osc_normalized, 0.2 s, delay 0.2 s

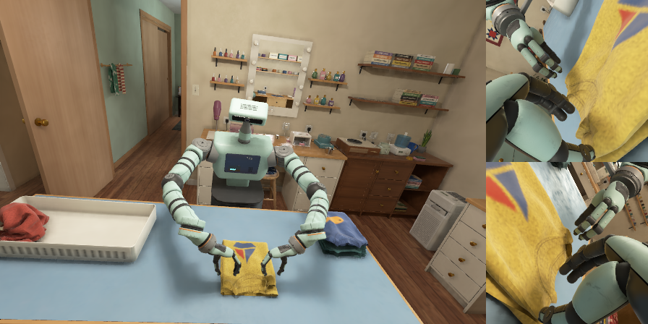R 693 -76 865, 25 16 -96, 3 98 17, 41, tips 13 13 105, 18 66 105, 4 66 106. L 692 83 866, 25 -16 -96, -4 98 -17, 40, tips 13 -13 104, 17 -65 105, 4 -66 105. Base. Camera 1219 -135 1514, -91 12 -41, 8 99 11

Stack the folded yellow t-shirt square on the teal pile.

[0.004, 0.000, -0.071, 0.000, 0.000, 0.000, -0.01, 0.000, 0.000, 0.000, 0.000, 0.000, 0.000, 0.000, 0.000, 0.000, 0.004, 0.000, -0.073, 0.000, 0.000, 0.000, -0.02, 0.000, 0.000, 0.000, 0.000, 0.000, 0.000, 0.000, 0.000, 0.000, 0.000, 0.000, 0.000]
